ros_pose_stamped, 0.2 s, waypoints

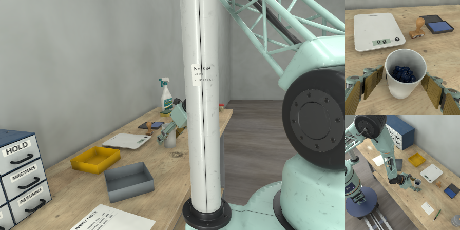R 584 564 946, 29 63 -72, 91 -41 0, 97. Camera -354 115 1352, 88 39 -27, 39 -92 -7
pose: {position: {x: 0.5841, y: 0.5645, z: 0.9463}, orientation: {x: -0.778, y: -0.504, z: -0.317, w: 0.203}}
gripper: {position: 0.0968}

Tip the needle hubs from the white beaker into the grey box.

pose: {position: {x: 0.5839, y: 0.5645, z: 0.9466}, orientation: {x: -0.781, y: -0.501, z: -0.312, w: 0.204}}
gripper: {position: 0.0570}
